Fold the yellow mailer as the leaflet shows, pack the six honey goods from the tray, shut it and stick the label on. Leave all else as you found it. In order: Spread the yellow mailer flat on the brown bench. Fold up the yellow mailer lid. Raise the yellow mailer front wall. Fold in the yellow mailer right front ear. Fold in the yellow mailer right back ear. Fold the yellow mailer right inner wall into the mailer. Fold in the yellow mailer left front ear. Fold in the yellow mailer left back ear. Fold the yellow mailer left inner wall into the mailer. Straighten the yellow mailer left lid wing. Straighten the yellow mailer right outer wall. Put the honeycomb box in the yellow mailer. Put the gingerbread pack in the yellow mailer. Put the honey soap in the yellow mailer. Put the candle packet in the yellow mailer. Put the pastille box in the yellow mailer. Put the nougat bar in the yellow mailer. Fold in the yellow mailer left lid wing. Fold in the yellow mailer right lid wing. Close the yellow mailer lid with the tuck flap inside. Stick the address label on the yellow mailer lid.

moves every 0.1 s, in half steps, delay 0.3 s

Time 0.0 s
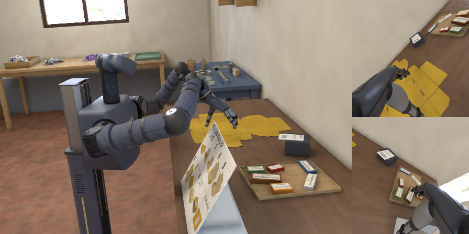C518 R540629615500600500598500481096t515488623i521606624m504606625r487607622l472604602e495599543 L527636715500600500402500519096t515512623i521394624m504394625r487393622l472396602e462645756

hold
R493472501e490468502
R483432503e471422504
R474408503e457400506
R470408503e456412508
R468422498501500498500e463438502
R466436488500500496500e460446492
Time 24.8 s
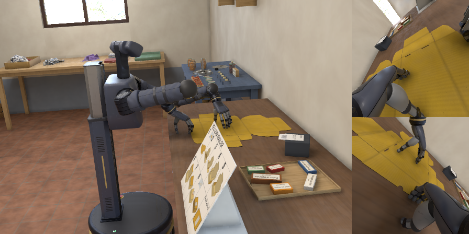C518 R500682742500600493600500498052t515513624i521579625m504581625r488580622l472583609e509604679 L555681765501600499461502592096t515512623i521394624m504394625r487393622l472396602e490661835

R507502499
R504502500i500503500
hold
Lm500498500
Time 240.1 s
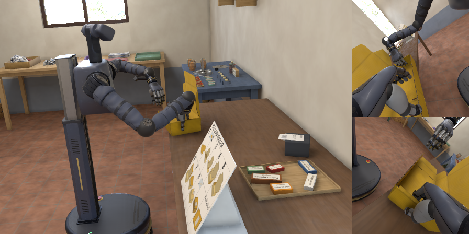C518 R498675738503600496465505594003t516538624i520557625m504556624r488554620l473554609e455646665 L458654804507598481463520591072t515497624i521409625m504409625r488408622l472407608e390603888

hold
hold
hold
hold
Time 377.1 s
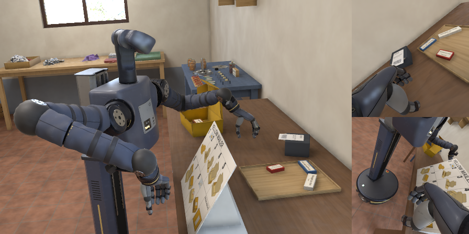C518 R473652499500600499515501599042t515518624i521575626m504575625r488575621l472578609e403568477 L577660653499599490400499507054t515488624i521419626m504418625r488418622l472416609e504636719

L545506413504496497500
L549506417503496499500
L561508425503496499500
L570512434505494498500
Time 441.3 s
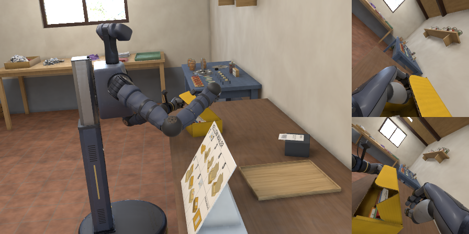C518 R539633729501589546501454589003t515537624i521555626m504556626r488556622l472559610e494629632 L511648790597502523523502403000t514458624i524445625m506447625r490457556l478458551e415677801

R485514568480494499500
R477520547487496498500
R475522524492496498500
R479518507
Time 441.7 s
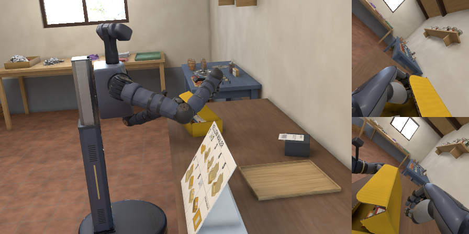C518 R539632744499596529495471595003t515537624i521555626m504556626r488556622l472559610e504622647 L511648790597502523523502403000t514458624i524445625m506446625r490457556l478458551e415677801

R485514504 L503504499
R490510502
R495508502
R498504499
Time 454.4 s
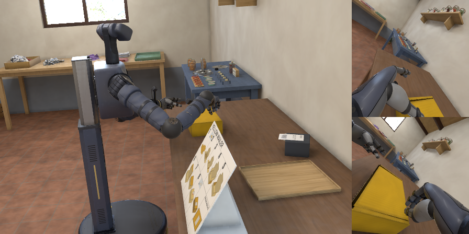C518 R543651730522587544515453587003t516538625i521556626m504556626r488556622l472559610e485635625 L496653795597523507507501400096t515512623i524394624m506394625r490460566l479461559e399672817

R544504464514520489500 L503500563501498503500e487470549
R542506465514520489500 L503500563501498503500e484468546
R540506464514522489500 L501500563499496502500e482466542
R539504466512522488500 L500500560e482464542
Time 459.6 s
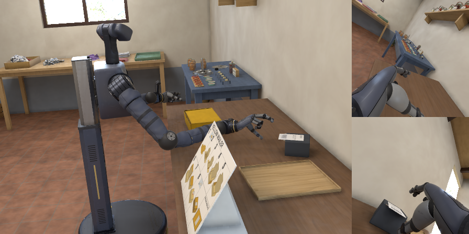C518 R601657670584545470543411485096t515489623i524604625m506602627r490539570l479538565e481656645 L497653830596527511511501401096t515512623i524394624m506394625r490460566l479461559e386657837

R506506496t500514501i500488501m500488499
R512510494t499516501i500486501m500489500l500500499
R519516494t499513500i500489500m500488500
R524522492t500512500i500488500m500488500
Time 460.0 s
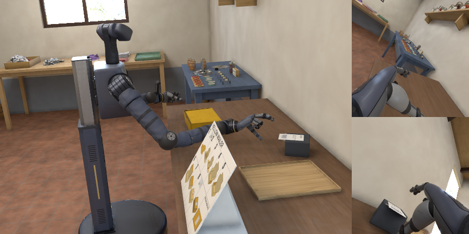C518 R601658670584545470543411485090t516493624i524597626m506600625r490540566l479539560e482655645 L497653830596527511511501401096t515512623i524394624m506394625r490460566l479461559e386657837

R529522490t500513500i500489500m500488500
R533520487t500513500i500489500m500488500
R537516487t500511500i500488500m500488500
R536512486t500509500i500495500m500488500
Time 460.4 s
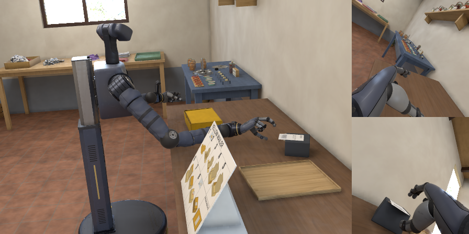C518 R606662668584545470542411485058t515511624i524583626m506585625r490540566l478539560e484654648 L497653830596527511511501401096t515512623i524394624m506394625r490460566l479461559e386657837

R532508489t500502500i500494500m500495500
R527504491t500502500m500496500
R521502493t500503499i500496499m500498499
R514502494t500499500i500499500m500499500
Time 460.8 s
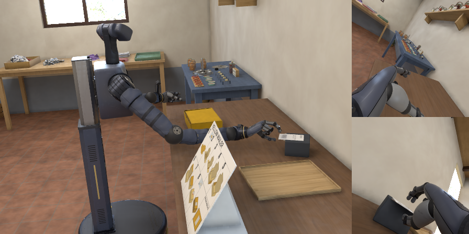C518 R614665665584545470542411485035t515522624i524573626m506571625r490540566l478539560e490651653 L497653830596527511511501401096t515512623i524394624m506394625r490460566l479461559e386657837

R509500495t501505499i500497499m500497499r500500499
R506500496t500499500i500501500m500500501r500500499
Rt500505499i500497499m500498499
Rt500499501i500501501m500501501r500500501
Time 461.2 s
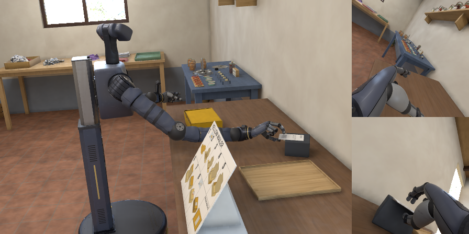C518 R618665664584545470543411485032t515523624i524569625m506570625r490540566l478539560e493648656 L497653830596527511511501401096t515512623i524394624m506394625r490460566l479461559e386657837

Rm500501500
R500500500
R500498500t500505500i500494500m500495500
R501496503m500495500
R502494501t500506500i500493500m500495500
Rt500505500i500494500m500495500
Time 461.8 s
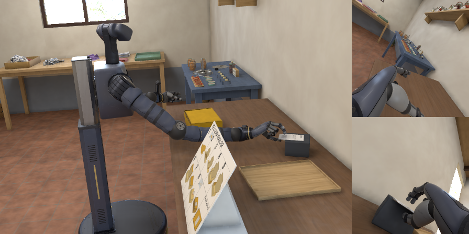C518 R618665664584545470543411485031t515524625i524569626m506570625r490540566l478539560e493648656 L497653830596527511511501401096t515512623i524394624m506394625r490460566l479461559e386657837

R500498500t500504500i500494500m500495500
Rt500505500i500493500m500495500
Rt500505500i500493500m500495500
Rt500505500i500493499m500495500
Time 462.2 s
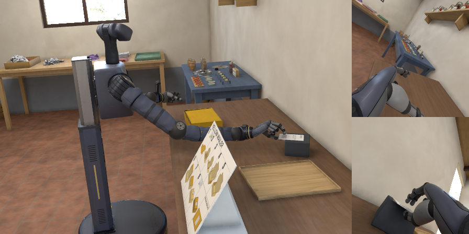C518 R618664664584545470543411485016t515531625i524561626m506563625r490540566l478539560e493648656 L497653830596527511511501401096t515512623i524394624m506394625r490460566l479461559e386657837

Rt500505500m500495500
Rt500505500m500495500
Rt500502500i500499500m500495500
Rt500505498i499497499m500499499r500500499
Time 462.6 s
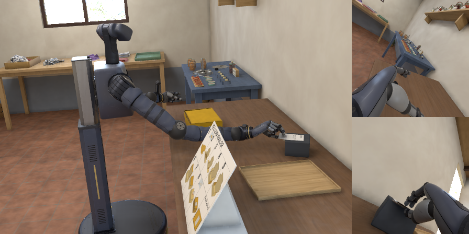C518 R618664664584545470543411485003t515537625i524552626m506557625r490540566l478539560e493648656 L497653830596527511511501401096t515512623i524394624m506394625r490460566l479461559e386657837

Rt501511496i498494498m500497498r500500497l501500498
Rt501517493i497491496m499495496
R500496500m499494496r500500497l501500497
R503490499i497490496m499493497r500500497
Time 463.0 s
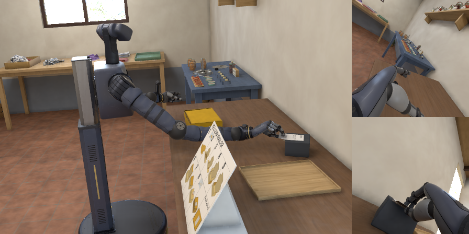C518 R618664664584545470543411485000t515539625i524552626m506553625r490540566l478539560e493648656 L497653830596527511511501401096t515512623i524394624m506394625r490460566l479461559e386657837

R503486499m500494497r500500497l501500497
R503482499i497489496r500500497
R501480498i498490496r500500497l500500498
R503478499l500500498
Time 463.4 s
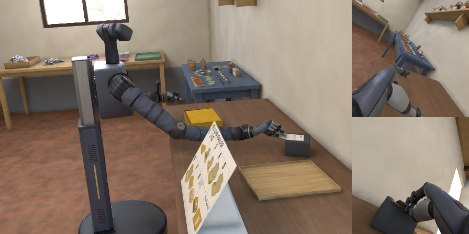C518 R619663664584545470543411485000t515541624i523552625m506552624r490540562l479539557e493647656 L497653830596527511511501401096t515512623i524394624m506394625r490460566l479461559e386657837

R503478499498500499500r500501497l500500498
R501476498497500496500
R500476500498500495500l500501498
R499474502500500496500
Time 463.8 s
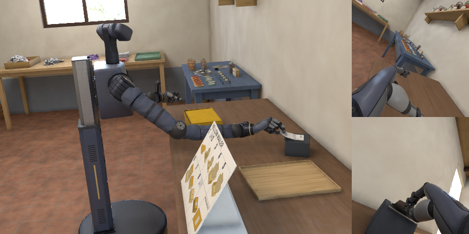C518 R620659664584545470542411485000t515541624i524550625m507552624r490540559l479539554e494647655 L497653830596527511511501401096t515512623i524394624m506394625r490460566l479461559e386657837

R497474501500500496500t502515495r499501499
R498478499497500496500
R499482502r499501499l500501499
R499488502
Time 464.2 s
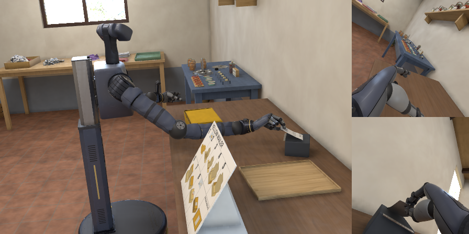C518 R620653664585542470540409486000t515541624i524550625m507552624r491541557l479540552e493646653 L497653830596527511511501401096t515512623i524394624m506394625r490460566l479461559e386657837

R497494501
R498498499r500502499
R499500497
hold
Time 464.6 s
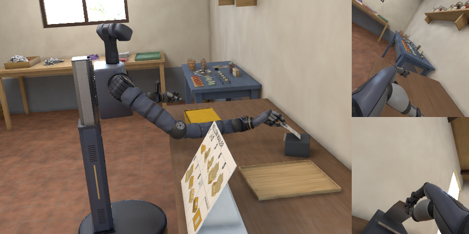C518 R619650664586541469539409487000t515541624i524550625m507553625r490542556l478541551e493646653 L497653830596527511511501401096t515512623i524394624m506394625r490460566l479461559e386657837

hold
R496492505
R492482507
R485472513
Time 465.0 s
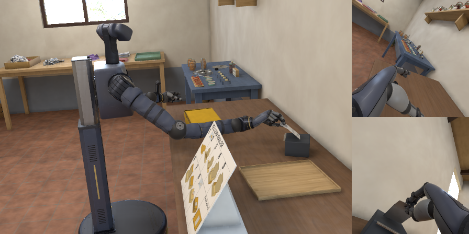C518 R619650664586541469539409487000t515541624i524550625m507553625r490543555l478541551e493646652 L497653830596527511511501401096t515512623i524394624m506394625r490460566l479461559e386657837

R478468518
R466476528501496498500e483512481
R455486538503494499500e476516477
R447492545503492499500
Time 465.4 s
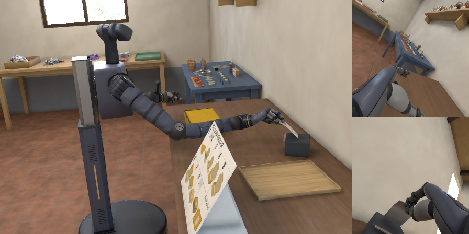C518 R617646666586541469539409487000t515541624i524550625m507553625r490543555l478541551e491648651 L497653830596527511511501401096t515512623i524394624m506394625r490460566l479461559e386657837

R445494549502492501500
R446496552502492501500 L500500500
R447494554503492499500
R447496554501492498500
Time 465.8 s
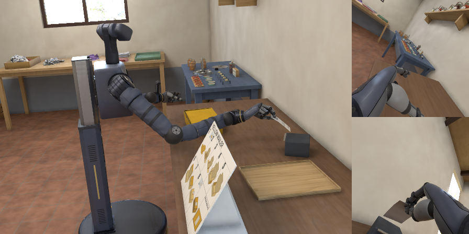C518 R607643675588541474539409487000t515541624i524550625m507553625r490543555l478541551e486652647 L497653830596527511511501401096t515512623i524394624m506394625r490460566l479461559e386657837

R447496554500492500500e483516498
R449498555502492501500e484514501
R449498555503492499500e486516506
R448498557503492499500e484516510
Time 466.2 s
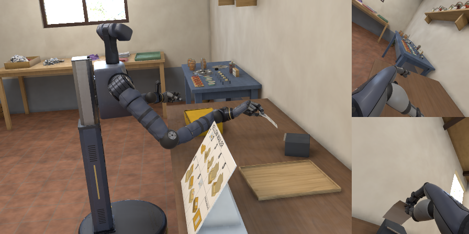C518 R594642688589541480540409489000t515541624i524550625m507553625r490543555l478541551e481656646 L497653830596527511511501401096t515512623i524394624m506394625r490460566l479461559e386657837

R448500557500492500500t503515494m499494497
R449498555500494500500
R447498554503494499500
R447498554503492499500
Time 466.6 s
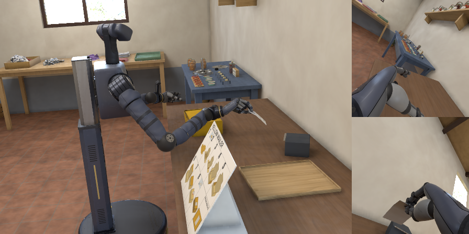C518 R584641699590541486540409489000t515541624i524550625m507553625r490543555l478541551e478660648 L497653830596527511511501401096t515512623i524394624m506394625r490460566l479461559e386657837

R447500554502492501500e488514516
R447500554500492500500e489514517
R447500554501492498500e488516521
R447502554503492499500e484516523
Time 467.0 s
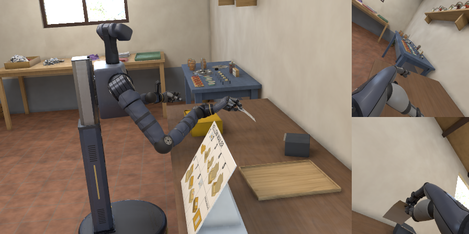C518 R572641711591541491540409491000t515541624i524550625m506553625r490543555l478541551e474664652 L497653830596527511511501401096t515512623i524394624m506394625r490460566l479461559e386657836

R446502552502492501500e484514523
R443502553502492501500e483514525
R444502551502492501500e483516525
R445504553503492499500e482516527
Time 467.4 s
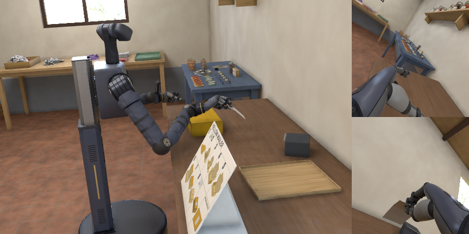C518 R561641723591541497541409492000t515541624i524550625m506553625r490543555l478541551e471667657 L497653830596527511511501401096t515512623i524394624m506394625r490460566l479461559e386657837

R445504553501492498500e483514530
R443504553500492500500e482512529
R444506551502492501500e481512531
R446504552503492499500e481512531
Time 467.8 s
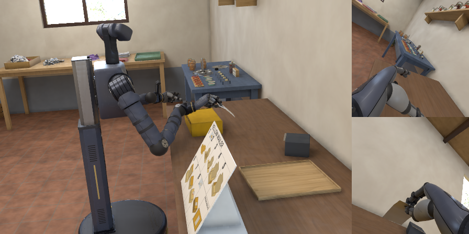C518 R548642735591541503541409493000t515541624i524550625m506553625r490543555l478541551e467670663 L497653830596527511511501401096t515512623i524394624m506394625r490460566l479461559e386657837

R444506551503492499500e481512531
R449506546502494501500e482510529
R453504542500494500500i497490496m499494498
R463504535500494500500
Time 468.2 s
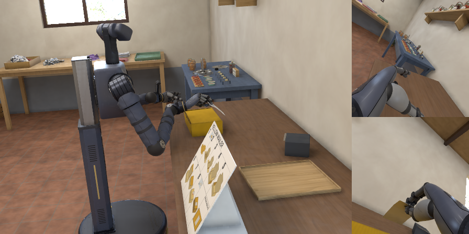C518 R536643746591541508541409494000t515541624i524550625m506553625r490543555l478541551e463673669 L497653830596527511511501401096t515512623i524394624m506394625r490460566l479461559e386657837

R468504529502494501500
R475504524
R482502518
R488502512500498500500
